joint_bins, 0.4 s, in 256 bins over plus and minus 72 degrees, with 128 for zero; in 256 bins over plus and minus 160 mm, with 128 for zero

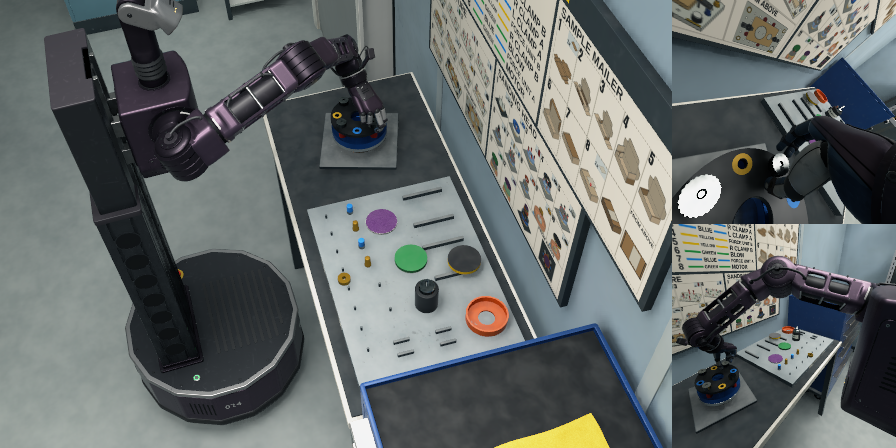R joints 107 -15 -139 65 -73 80 -40, 539 29 116, 0 0 -100, 33 -94 0, 34, tips 13 16 104, 20 63 106, 5 62 105, -8 35 52, -18 33 47. Torso joints 590. Base. Camera 129 -1400 1577, 12 61 -78, 96 -28 -7

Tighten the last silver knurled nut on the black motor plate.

125 150 148 161 78 120 109 110 128 128 128 128 128 128 128 128 128 128 127 130 128 128 131 130 128 128 128
